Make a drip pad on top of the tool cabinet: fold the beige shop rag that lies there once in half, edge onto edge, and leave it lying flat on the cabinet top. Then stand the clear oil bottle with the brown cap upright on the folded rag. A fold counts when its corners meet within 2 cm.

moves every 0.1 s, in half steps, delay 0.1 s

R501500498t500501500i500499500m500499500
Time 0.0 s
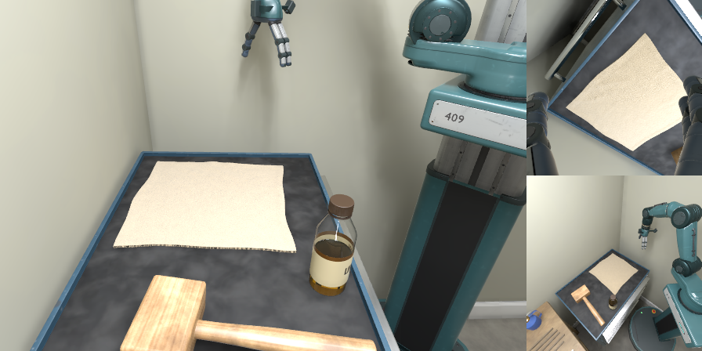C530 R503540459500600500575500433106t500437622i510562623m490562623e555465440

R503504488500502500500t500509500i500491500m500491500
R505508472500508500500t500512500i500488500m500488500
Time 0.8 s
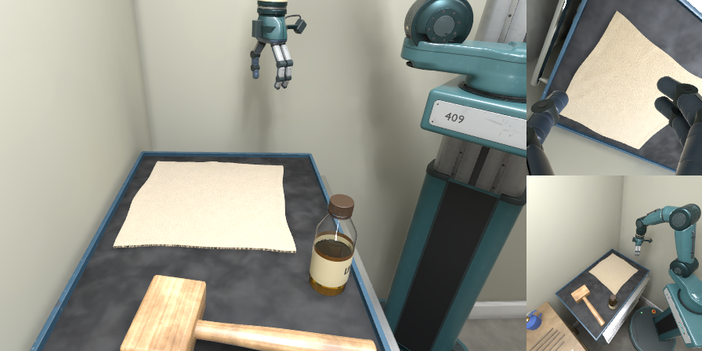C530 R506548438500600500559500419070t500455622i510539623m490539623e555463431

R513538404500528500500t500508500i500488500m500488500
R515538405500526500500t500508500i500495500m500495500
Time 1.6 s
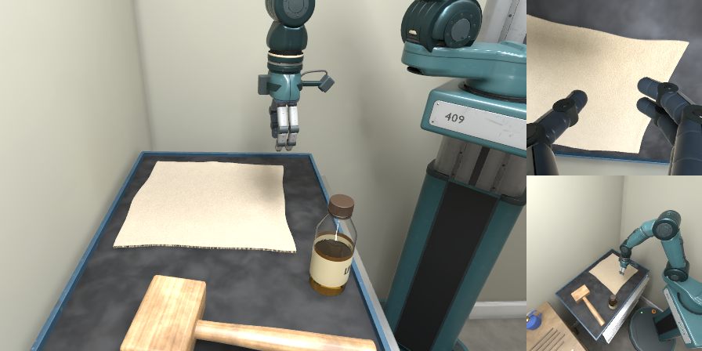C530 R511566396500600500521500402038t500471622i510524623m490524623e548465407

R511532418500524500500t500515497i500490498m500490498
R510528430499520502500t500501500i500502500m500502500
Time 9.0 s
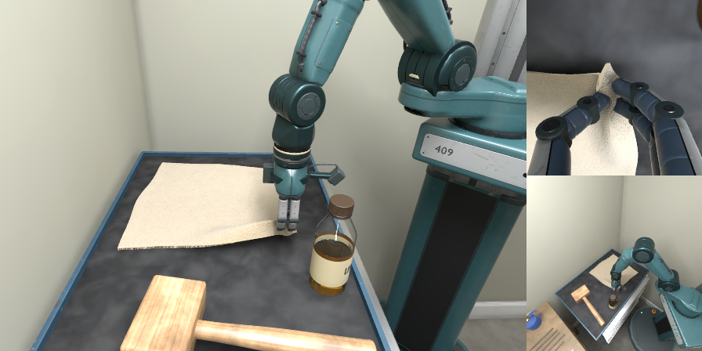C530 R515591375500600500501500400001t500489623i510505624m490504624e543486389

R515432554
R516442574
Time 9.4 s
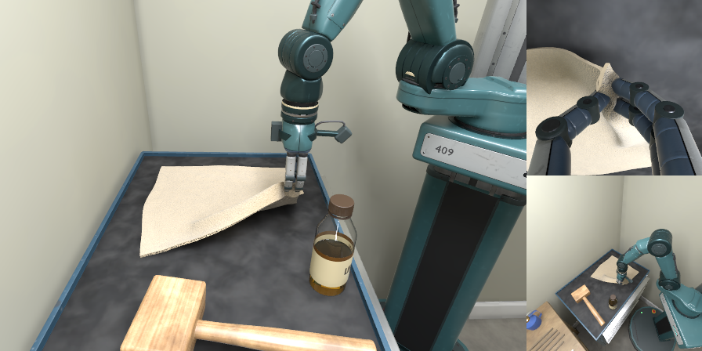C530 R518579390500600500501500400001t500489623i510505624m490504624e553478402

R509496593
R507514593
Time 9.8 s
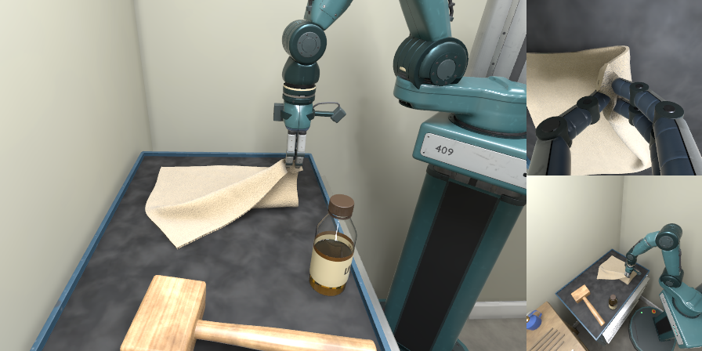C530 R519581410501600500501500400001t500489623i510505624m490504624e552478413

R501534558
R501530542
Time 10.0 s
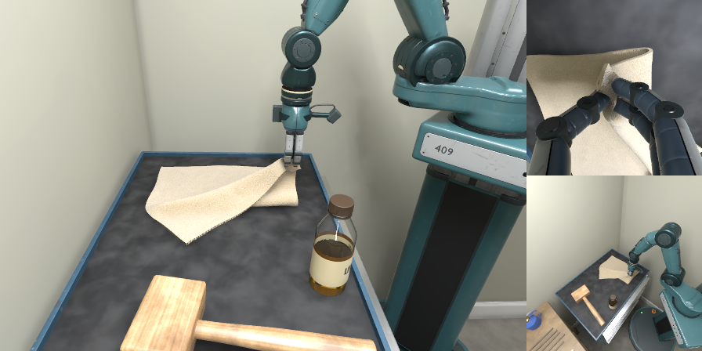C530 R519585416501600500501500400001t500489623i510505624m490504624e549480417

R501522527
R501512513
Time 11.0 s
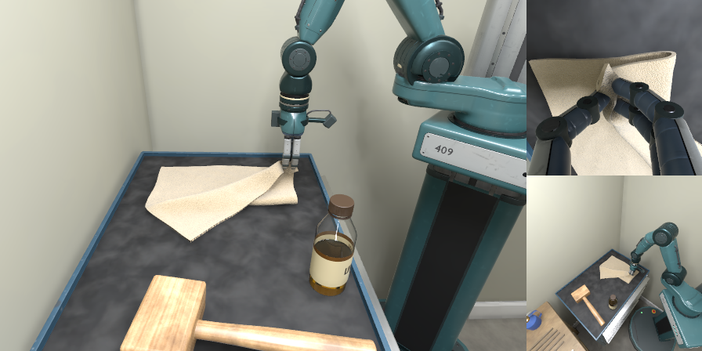C530 R518588420501600500501500400001t500489623i510505624m490504624e547482420

R499504518500496500500
R497510536499492502500
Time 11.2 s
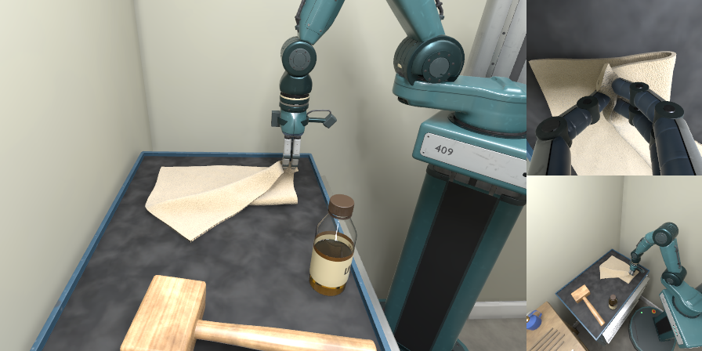C530 R518588420501600500501500400001t500489623i510505624m490504624e547482420

R498526541498494501500
R501540535500496500500
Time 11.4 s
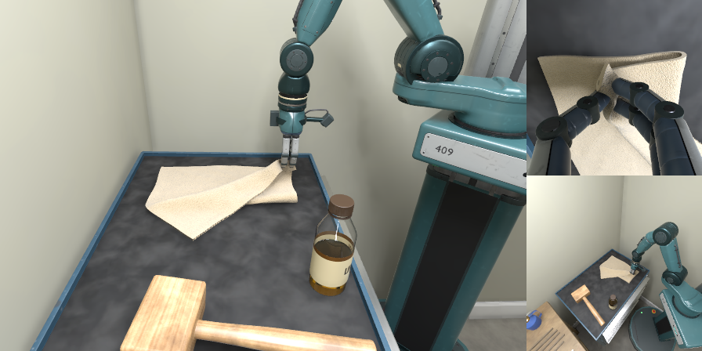C530 R518590425500600500504500400001t500489623i510505624m490504624e546483422

R502542523
R504536509
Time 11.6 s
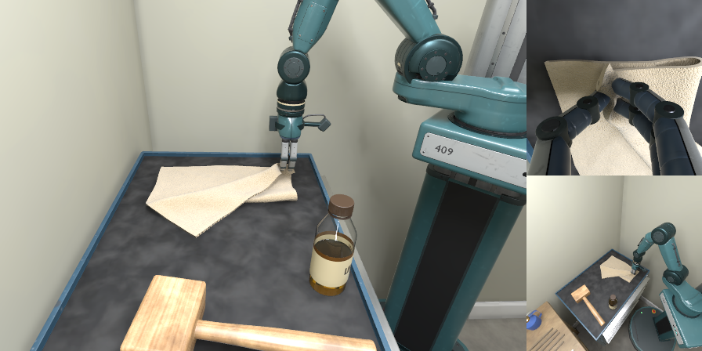C530 R518595429500600500505500400001t500489623i510505624m490504624e543486426

R506522502
hold
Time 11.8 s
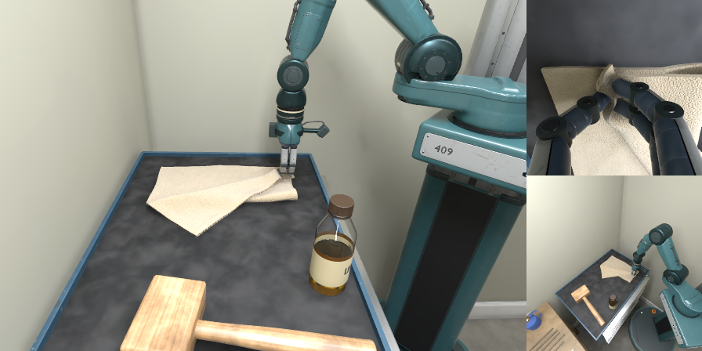C530 R518599429500600500506500400001t500489623i510505624m490504624e540488427

hold
hold
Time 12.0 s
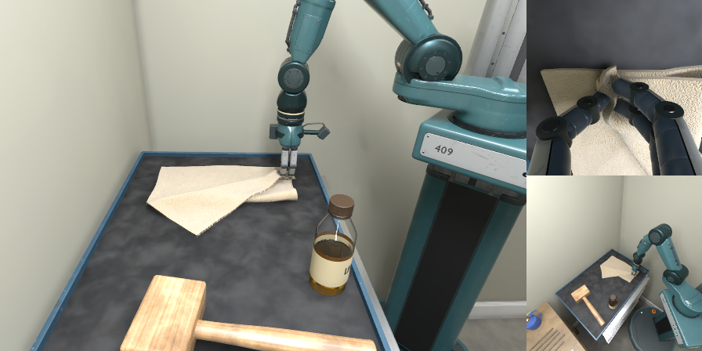C530 R518599429500600500505500400001t500489623i510505624m490504624e539489427

Rt500511495i500493496m500493496
Rt500502498i500503499m500503499
Rt500492499i500513499m500514499
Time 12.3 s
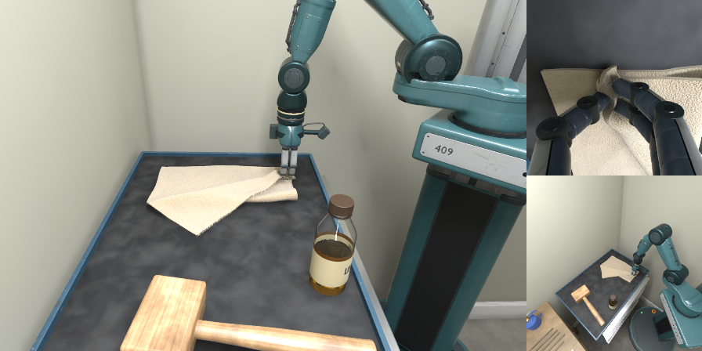C530 R518599429500600500505500400001t500489623i510505624m490504624e539489427

Rt500488500i500516500m500517500
Rt500487500i500515500m500515500
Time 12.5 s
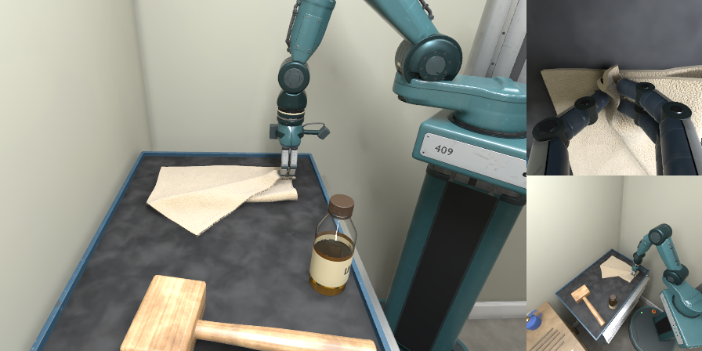C530 R518599429500600500505500400016t500484622i510514623m490514623e539489427

Rt500493500i500508500m500508500
Rt500498500
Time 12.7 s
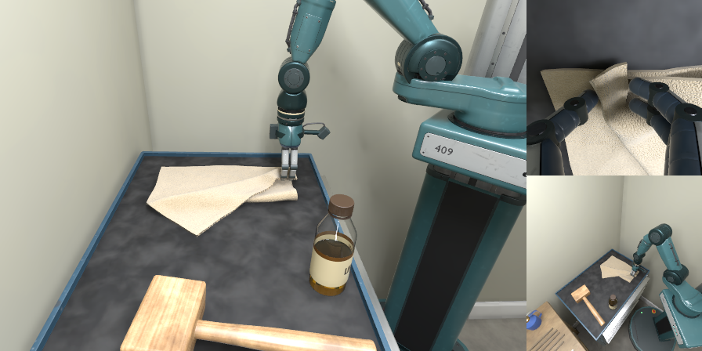C530 R518599429500600500505500400028t500478622i510520623m490520623e539489427

hold
R501490502t500497500i500503500m500503500
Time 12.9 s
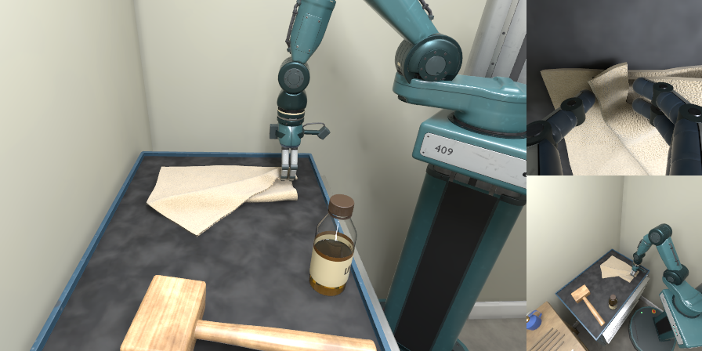C530 R518599429500600500505500400030t500477622i510522623m490522623e539489427

R500472506t500497500
R498454506498498499500
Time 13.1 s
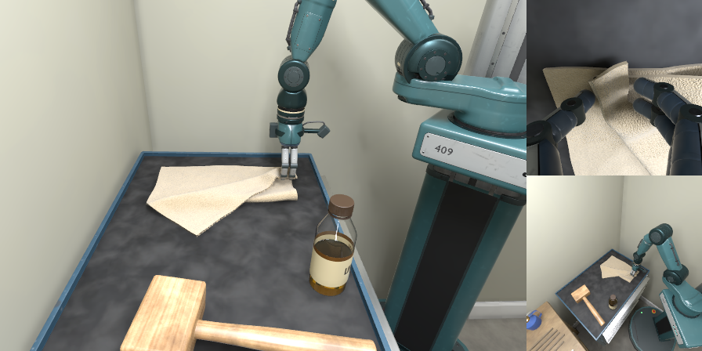C530 R518598430500600500505500400033t500476622i510523623m490523623e540488427

R491442502498496499500
R478444488500490500500
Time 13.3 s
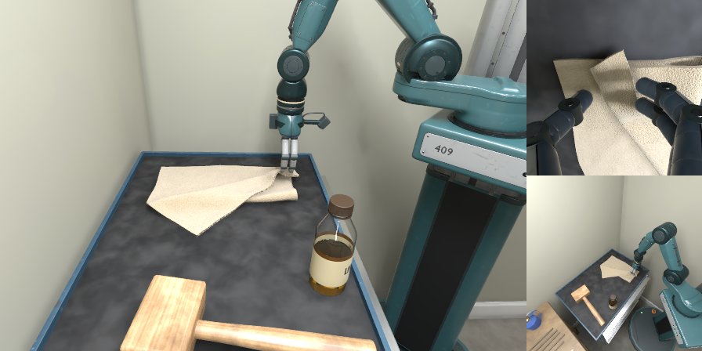C530 R517592430500600499506499400035t500474622i510524623m490524623e544485427

R463460468502478501500
R453474450500470500500
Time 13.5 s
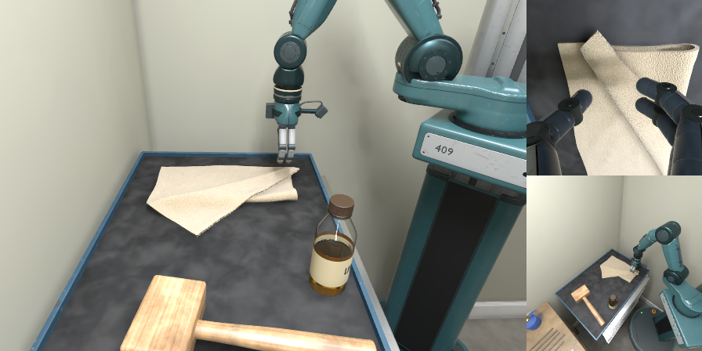C530 R513585427500600500515500401036t500474622i510524623m490524623e547482425

R446482438500468500500
R444486436499468502500
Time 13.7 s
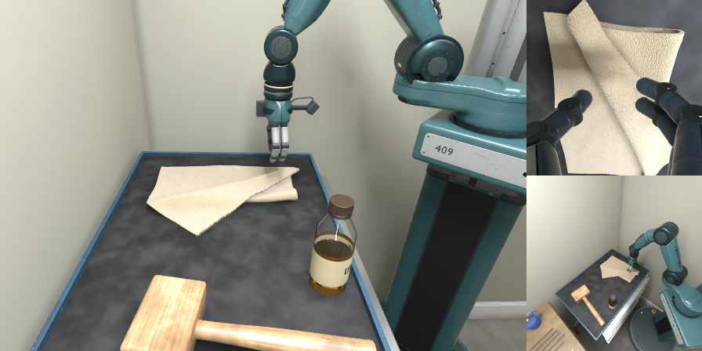C530 R507583421500600500526500404036t500474622i510524623m490524623e545483421

R444490436499468502500
R444494436499468502500
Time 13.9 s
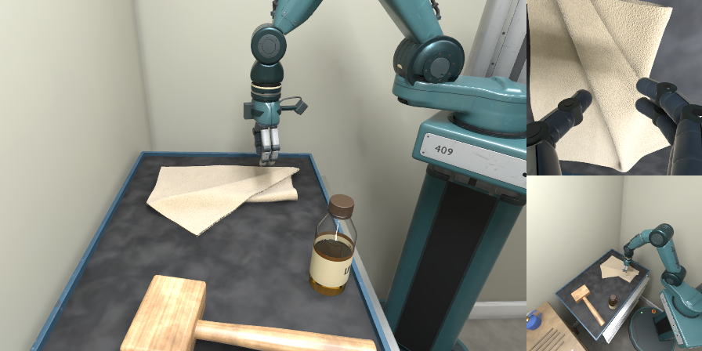C530 R502583416500600500535500406036t500474622i510525623m490524623e544484418

R444500438499468502500
R443508440500468500500
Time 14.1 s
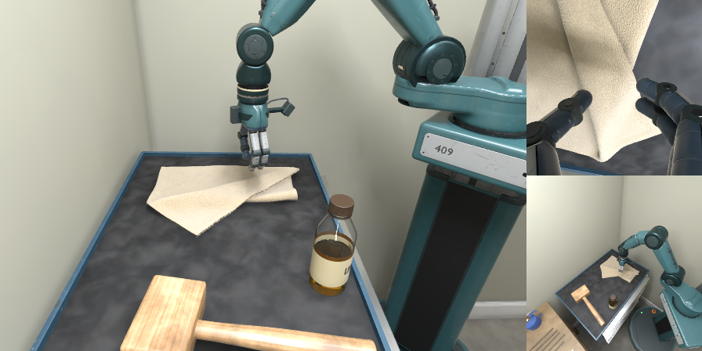C530 R496582409500600500547500412036t500474622i510525623m490524623e540487414

R443514442500468500500
R445518442499468502500
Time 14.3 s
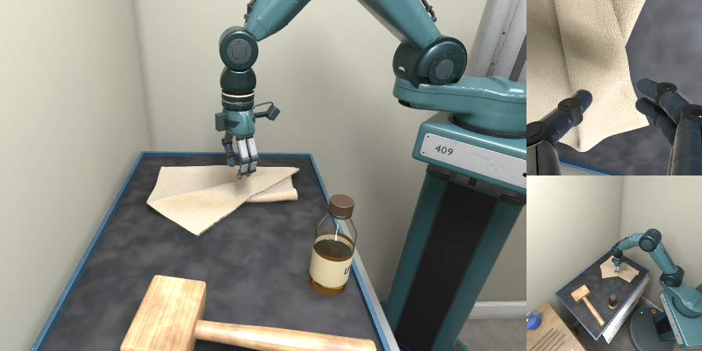C530 R488584400501600500560499420036t500474622i510525623m490524623e533493408

R444520444499468504500
R449520449499470502500
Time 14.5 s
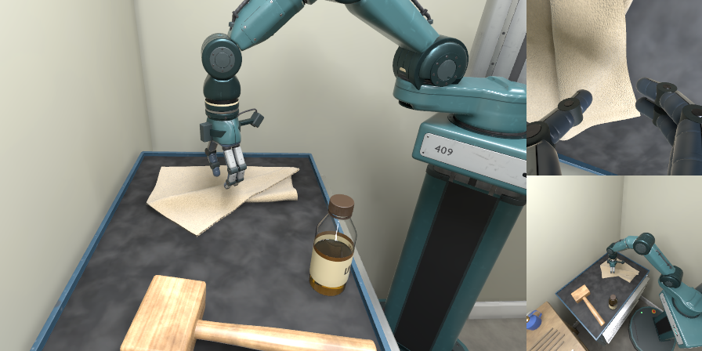C530 R481587394500600500569499428036t500474622i510525623m490524623e529499404

R456518455499474502500
R465514466499480502500
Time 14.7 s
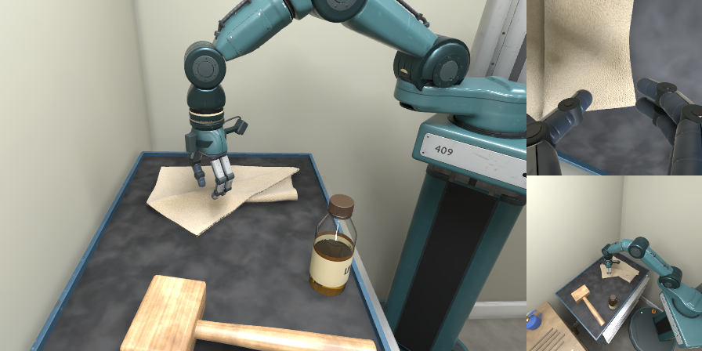C530 R477588390501600500575499433036t500474622i510525623m490524623e528502402

R475510477499486502500
R486504484499492502500
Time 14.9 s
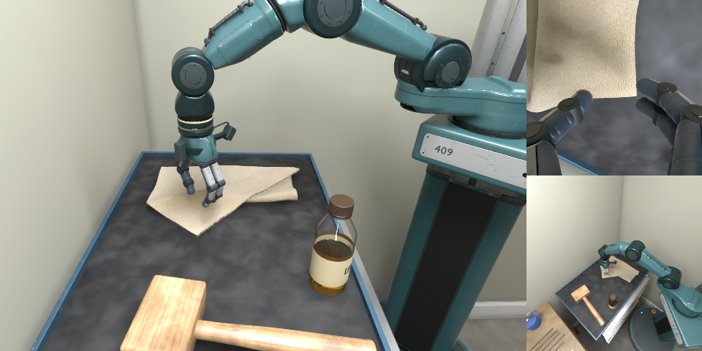C530 R474590387501600500579499439036t500474622i510525623m490524623e525508399

R496500493
hold
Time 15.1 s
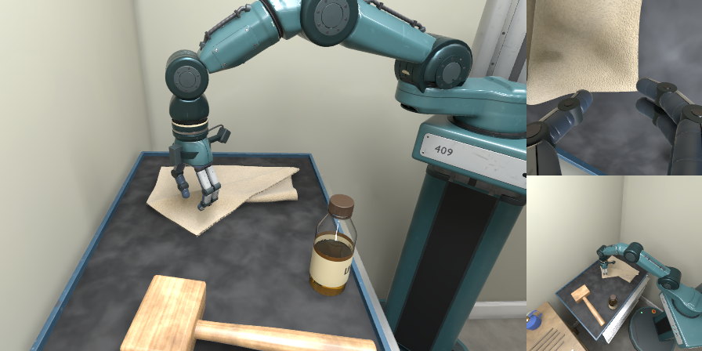C530 R472590385500600499581499441036t500474622i510525623m490524623e524511397

hold
hold
R502514501
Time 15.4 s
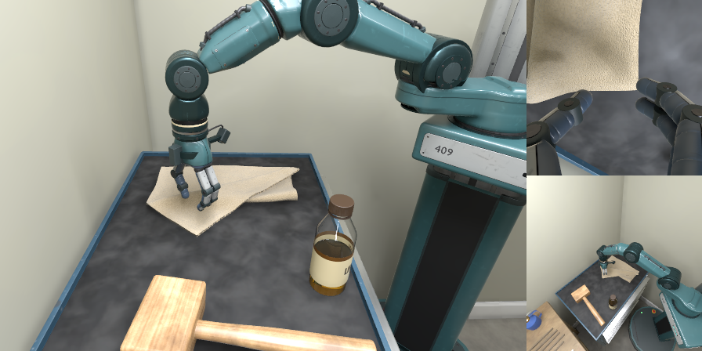C530 R472590385500600499580500441036t500474622i510525623m490524623e524511397

R500530500502500501500
R500538500
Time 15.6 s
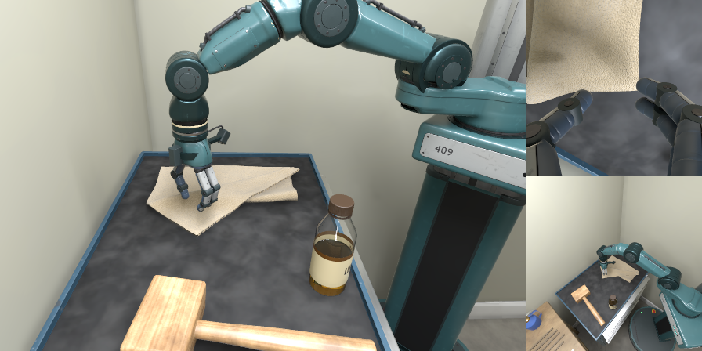C530 R472592385500600499580500441036t500474622i510525623m490524623e524512397

R502540501
R502534501
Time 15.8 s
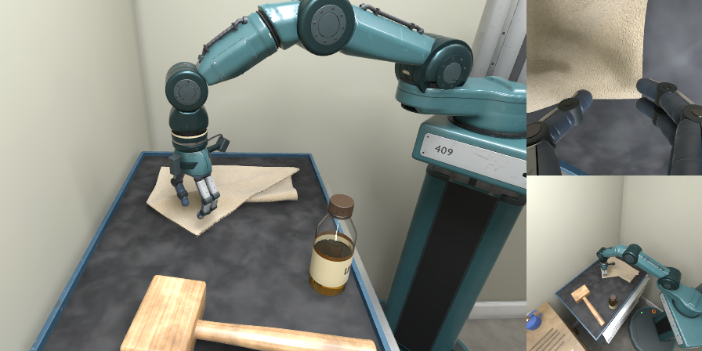C530 R472596385500600500580500441036t500474622i510525623m490524623e523515397

R502526501
R502514501
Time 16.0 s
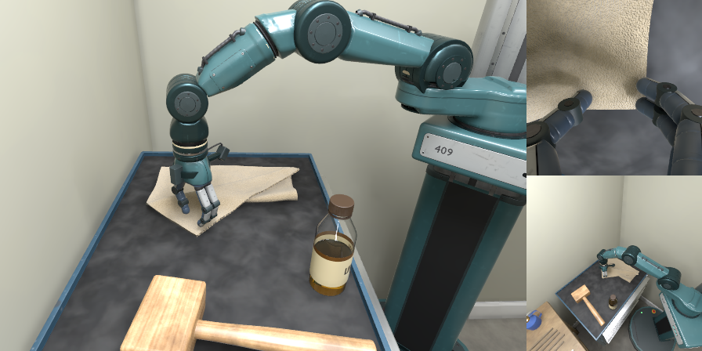C530 R472600385500600500580500441036t500474622i510525623m490524623e522517397

hold
hold
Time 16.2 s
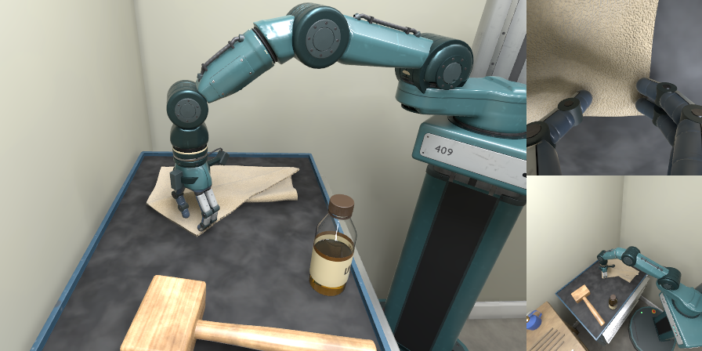C530 R471602385500600500580500441036t500474622i510525623m490525623e522519396

Rt500505500i500495500m500495500
R504502501
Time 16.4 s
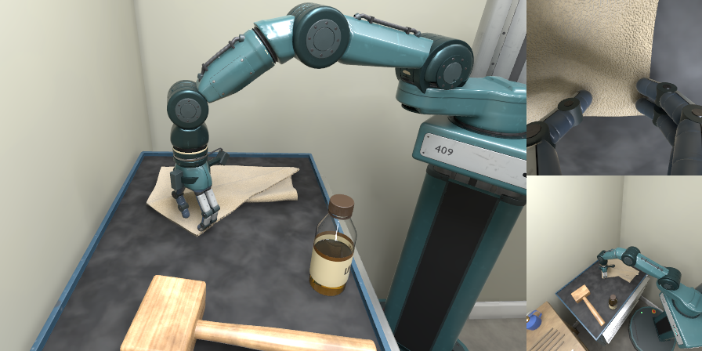C530 R471602385500600500580500441034t500475622i510524623m490524623e522519396

Rt500505500
Rt500505500i500495500m500495500
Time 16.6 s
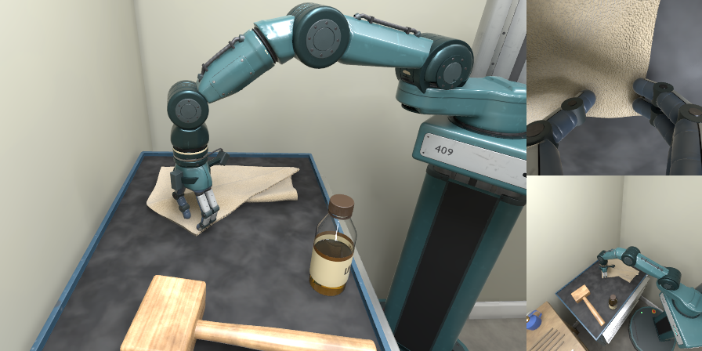C530 R472602385500600500580500441028t500478622i510521623m490521623e522519396

R502502501t500505500
Rt500505500i500496500m500496500
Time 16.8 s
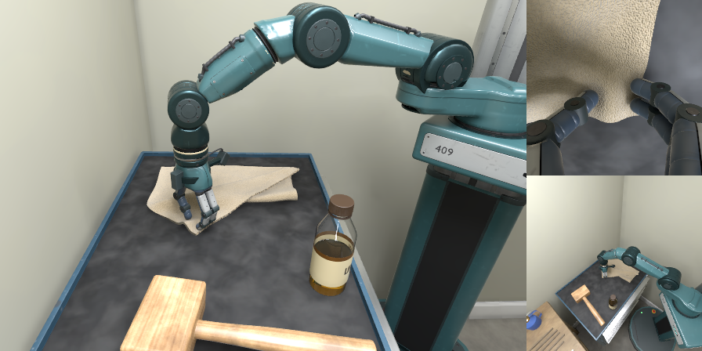C530 R472602385500600500580500441024t500480622i510519623m490519623e522519397

Rt500505500i500496500m500496500
Rt500505500i500496500m500496500
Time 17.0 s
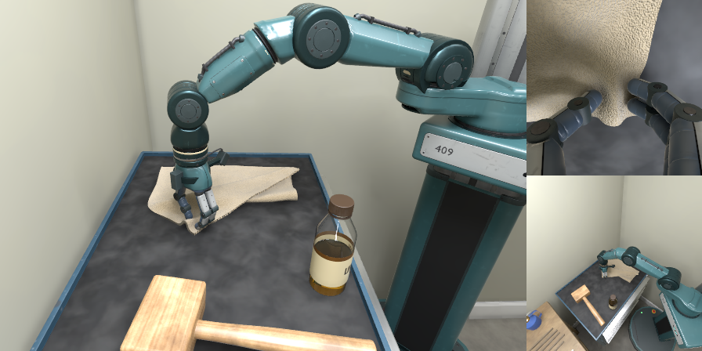C530 R471602385500600500580500441019t500483622i510517623m490517623e522519396

Rt500505500i500496500m500496500
Rt500505500i500496500m500496500
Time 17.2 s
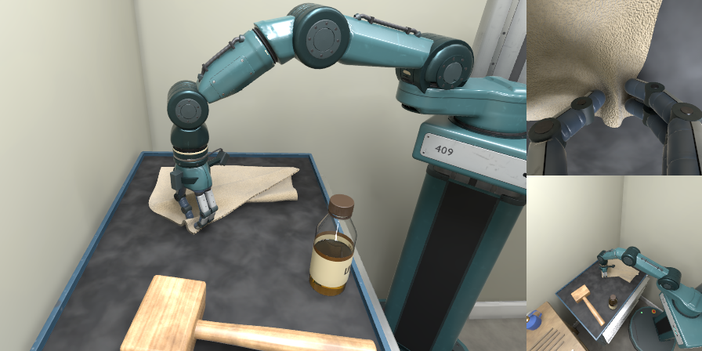C530 R471602385500600500580500441013t500487622i510514623m490514623e522519396

Rt500505500i500496501m500496501
Rt500505500i500496501m500496501
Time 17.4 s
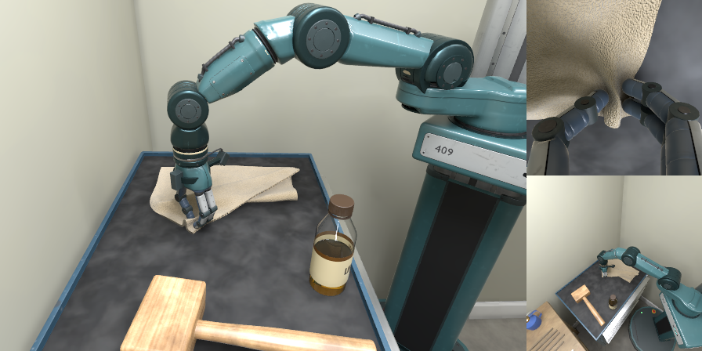C530 R471602385500600500580500441008t500490622i510512623m490512623e522519396

Rt500505500i500496500m500496500
Rt500505500i500494500m500495500
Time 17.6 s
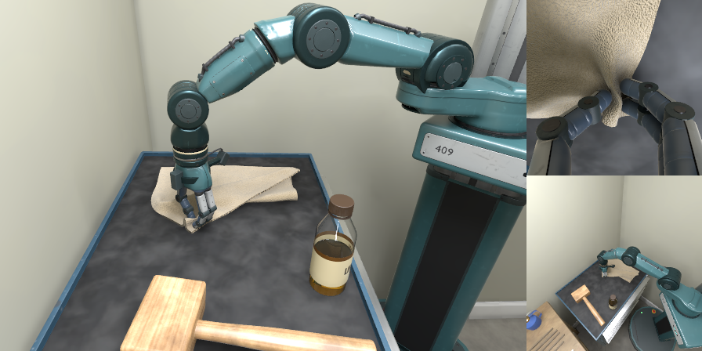C530 R471602385500600500580500441004t500491623i510510623m490510623e522519396

Rt500506500m500494500
Rt500501500i500494500
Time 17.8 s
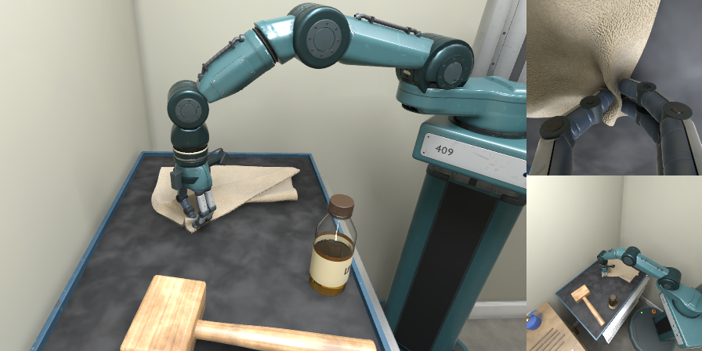C530 R471602385500600500580500441003t500492623i510509624m490509624e522519396

Rt500501499i500493499m500493499
Ri500492499m500498499
Rt500507498i500496498m500496498
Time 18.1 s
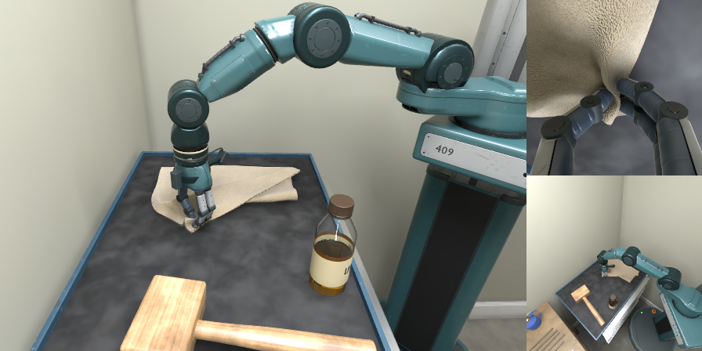C530 R472602385500600500580500441003t500490624i510507625m490508624e522519396

Rt500511496i500494497m500493497
Rt500515494i500491495m500490496
R501492504500502500500t500515493i500490495
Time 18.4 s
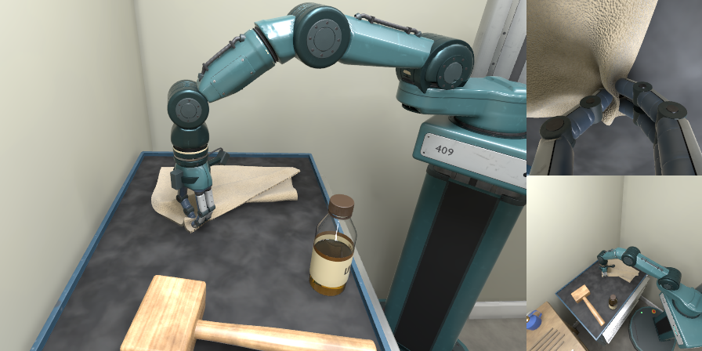C530 R471602385500600500580500441002t500492624i510507624m490508624e522519396

R496474507500506500500
R490454514500514500500
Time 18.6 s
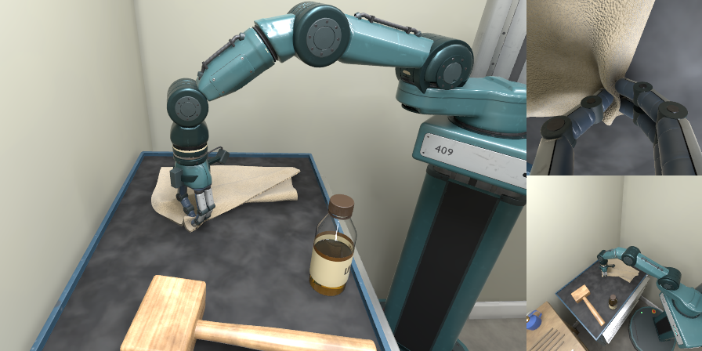C530 R471601386500600500580500440001t500492623i510507624m490508624e522518397

R488436524500520500500
R486432529500524500500
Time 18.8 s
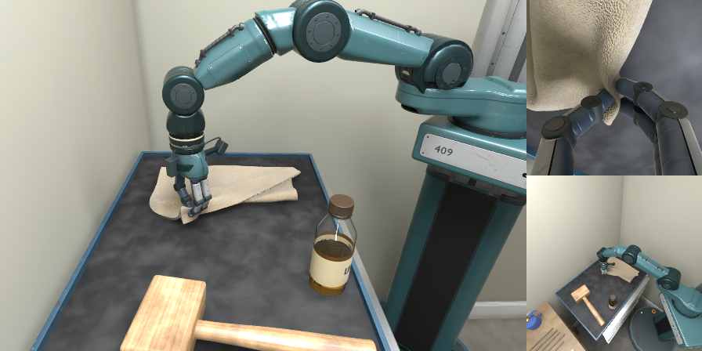C530 R469593388500600500574500433001t500492623i510507624m490508624e522515398

R487442534500530500500
R488456536500534500500
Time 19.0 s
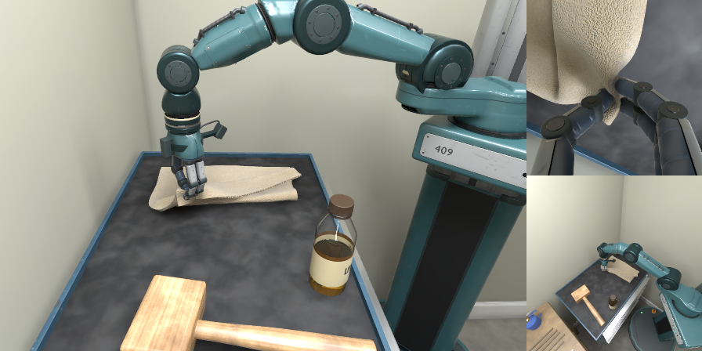C530 R467587392500600500567500425001t500492623i510507624m490508624e522514400

R487462542500534500500
R485470548499534502500
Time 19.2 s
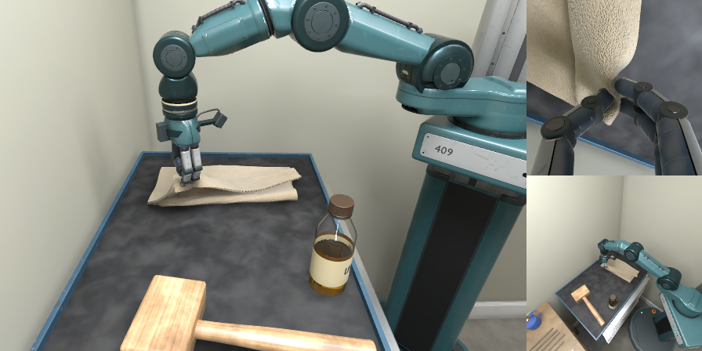C530 R466584395500600500559500419001t500492623i510507624m490508624e522513401

R482480551499532504500
R482490553498532508500
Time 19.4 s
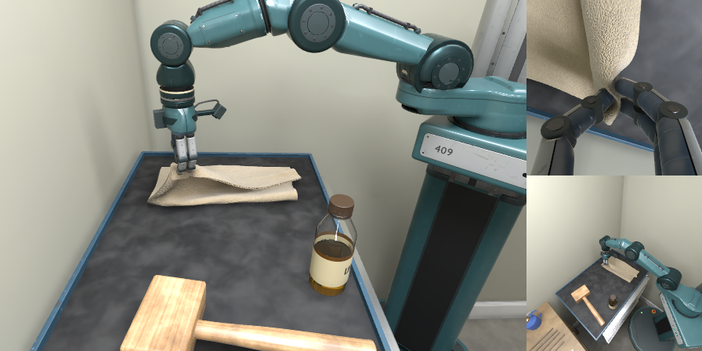C530 R463580402499600500546500411001t500493623i510507624m490508624e521515406

R481496551499530512500
R481500549501528513500
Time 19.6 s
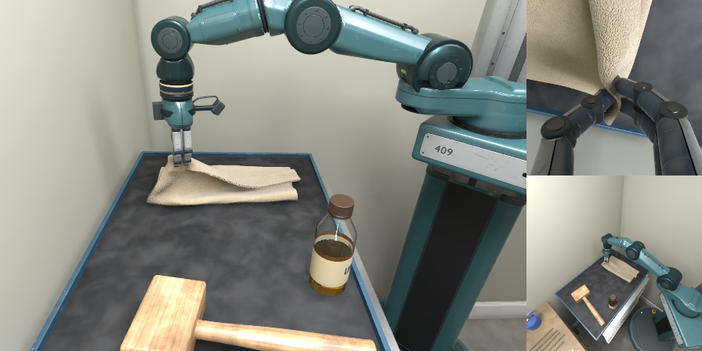C530 R461580406496600499537501407000t500493623i510507624m490508624e521515407

R483504543499524512500
R487506536499520510500
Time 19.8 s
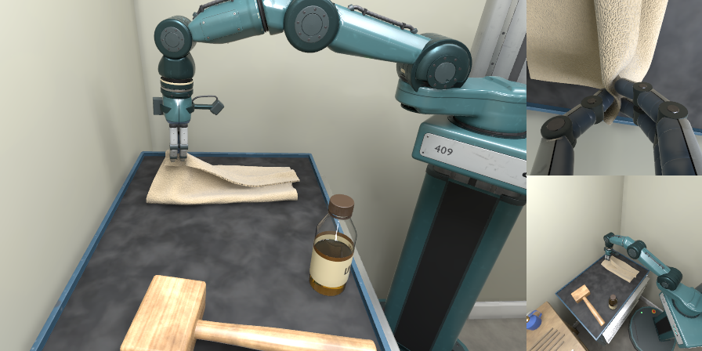C530 R459581412491600500528502404000t500493623i510507624m490508624e521515410

R490504529500514508500
R494502517500508506500
